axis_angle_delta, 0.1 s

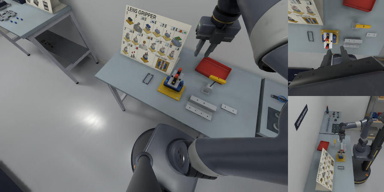R 407 155 300, 1 0 -100, 35 -94 1, 30. Base. Head 30 64. Camera -6 185 611, 38 22 -90, 50 -87 0

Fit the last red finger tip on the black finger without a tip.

done
